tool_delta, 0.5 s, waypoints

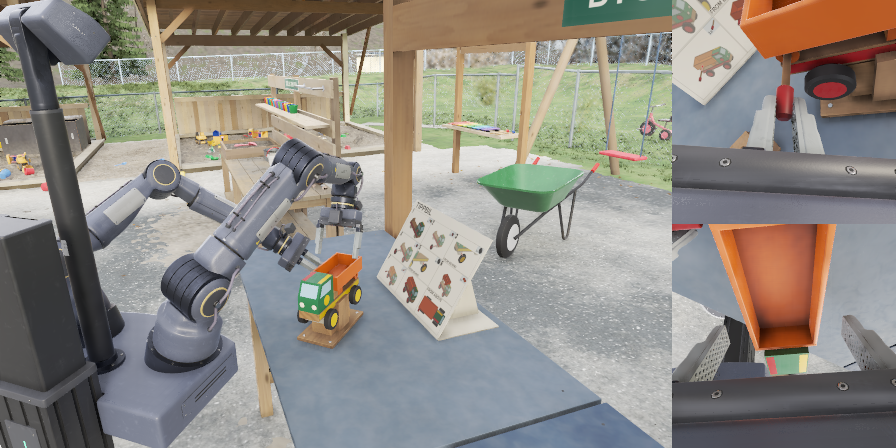R -18 503 1232, -16 91 -38, 90 -2 -44, 104. L -69 595 1329, 82 56 -12, -42 45 -79, 14. Base. Camera 715, -1 32 95, 100 4 0

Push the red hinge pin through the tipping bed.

R500500500 L509500511500500500486 B500500500
